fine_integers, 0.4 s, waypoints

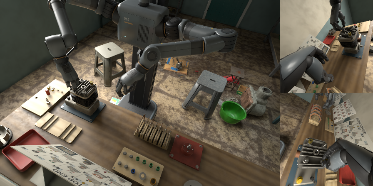R 567 -138 200, -9 -19 -98, 43 88 -21, 4, tips 17 37 123, 24 55 124, 6 60 125, -13 40 59. L 504 144 244, 0 0 -100, -83 56 0, 47, tips 17 -15 124, 26 -78 125, 6 -78 125, -13 -40 66. Base. Camera 1014 399 832, -65 -24 -72, -43 90 9
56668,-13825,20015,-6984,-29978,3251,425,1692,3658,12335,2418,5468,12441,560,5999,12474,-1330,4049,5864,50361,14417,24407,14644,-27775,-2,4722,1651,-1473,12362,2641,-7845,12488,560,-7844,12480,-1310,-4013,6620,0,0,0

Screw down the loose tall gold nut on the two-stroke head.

56972,-13871,20013,-16940,-24921,2685,0,1895,5553,11590,2321,4712,12078,560,4869,11969,-1321,4093,5762,50510,14425,24330,14641,-27769,-12,4742,1642,-1487,12364,2616,-7878,12483,560,-7870,12478,-1336,-4001,6552,13,1,-3
